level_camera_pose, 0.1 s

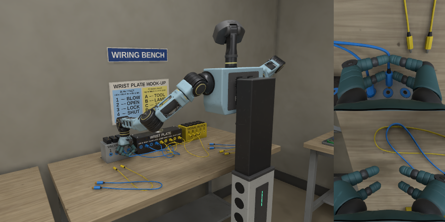R 554 460 1592, 4 100 -7, -83 0 -56, 34, tips 19 -25 110, 19 25 109, -19 26 110, -19 -25 109. L -258 534 1307, 6 99 -8, -83 0 -56, 0, tips 19 6 110, 19 -7 109, -19 -13 108, -19 12 107. Base. Camera 574, -1 19 98, 100 3 0
R638615648504600493417500444034t500500500i500500500m500500500r500500500 L435634577506599492417500444000t500500500i500500500m500500500r500500500 B500500500

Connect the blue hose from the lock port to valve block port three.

R638615648504600493417499444034t500499500r500499500 L435634578506599491417500445000t500491493i500514488m500512491r500489492
